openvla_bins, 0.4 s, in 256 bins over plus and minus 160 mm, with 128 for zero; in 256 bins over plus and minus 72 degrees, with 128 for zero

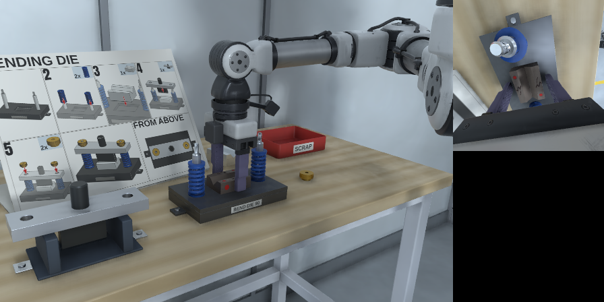R 4 51 802, -2 95 31, 55 27 -79, 68. Base. Camera 1061, 2 -95 -31

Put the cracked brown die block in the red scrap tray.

128 129 128 129 128 128 88 128 128 128
